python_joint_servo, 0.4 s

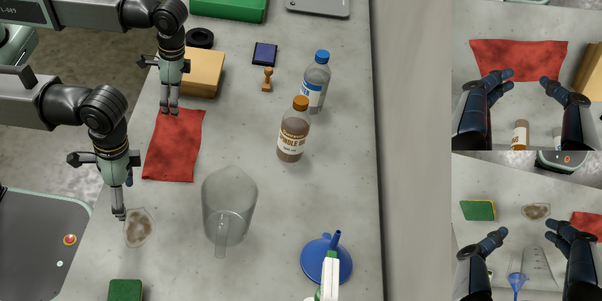R joints 13 106 134 2 -105 -116, 576 -280 167, 2 2 -100, -25 97 2, 61, tips 0 -40 146, 12 38 147, -12 39 147. L joints -12 100 148 1 -99 -77, 602 54 119, 2 -2 -100, -2 100 -2, 42, tips 0 30 146, 12 -29 146, -12 -29 146. Torso joints 653. Camera 824 -842 991, -6 66 -75, 99 16 6
right.servo_j([0.218, 1.842, 0.134, 0.029, -1.827, -2.030])
right.gripper.move(0.061)
right.move_thumb(0.000, -0.040, 0.146)
right.move_index(0.012, 0.038, 0.147)
right.move_middle(-0.012, 0.039, 0.147)
left.servo_j([-0.201, 1.750, 0.148, 0.015, -1.729, -1.345])
left.gripper.move(0.042)
left.move_thumb(0.000, 0.030, 0.146)
left.move_index(0.012, -0.029, 0.146)
left.move_middle(-0.012, -0.029, 0.146)
torso.move(0.653)

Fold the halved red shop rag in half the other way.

right.servo_j([0.336, 1.863, 0.151, 0.013, -1.869, -2.150])
right.move_index(0.012, 0.039, 0.147)
left.servo_j([-0.264, 1.755, 0.140, 0.011, -1.757, -1.260])
left.move_index(0.012, -0.029, 0.147)
left.move_middle(-0.012, -0.029, 0.147)
